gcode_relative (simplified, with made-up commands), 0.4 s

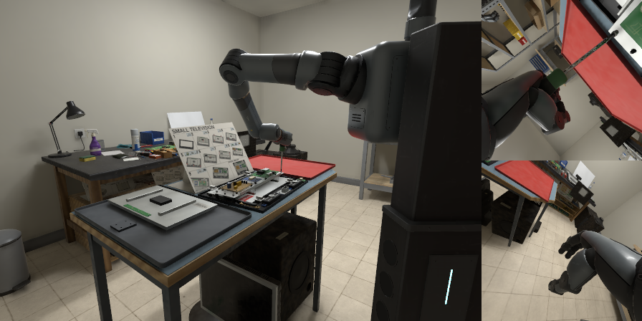R 469 -516 184, 0 0 -100, 84 54 0, 63, tips 16 7 123, 27 86 125, 6 86 125, -16 86 121. L 622 279 178, 97 18 -16, -15 97 21, 0, tips 23 -35 94, 24 -40 68, 6 -39 66, -13 -36 59. Base. Camera -683 453 370, 98 1 -22, 1 -100 -1

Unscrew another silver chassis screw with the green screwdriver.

T1 G91 G1 X0.0 Y0.0 Z0.0 A0.0 B0.0 C0.0 S62.0
T2 G91 G1 X-5.2 Y19.0 Z0.1 A-0.3 B0.2 C16.5 S0.0
T2 M100 (middle) 0.0 -0.9 1.9
T2 M100 (ring) 0.0 -4.7 4.8
